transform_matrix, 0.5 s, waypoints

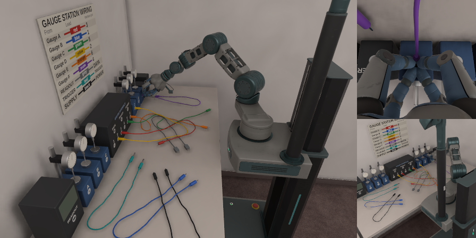R 667 -380 923, 77 1 -64, 43 72 54, 6, tips 0 -15 154, 14 0 155, 0 9 152, -9 0 152. Base. Camera 287 956 1566, 11 -85 -52, -99 -13 0
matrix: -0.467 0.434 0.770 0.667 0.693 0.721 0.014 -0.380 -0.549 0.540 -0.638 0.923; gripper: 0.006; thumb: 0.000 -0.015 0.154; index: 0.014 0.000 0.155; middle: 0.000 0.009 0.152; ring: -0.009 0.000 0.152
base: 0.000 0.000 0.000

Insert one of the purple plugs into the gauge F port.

matrix: -0.465 0.426 0.776 0.663 0.691 0.723 0.017 -0.380 -0.554 0.544 -0.630 0.926; gripper: 0.033; thumb: 0.000 -0.027 0.158; index: 0.028 0.000 0.158; middle: 0.000 0.025 0.157; ring: -0.025 0.000 0.157
base: 0.000 0.000 0.001
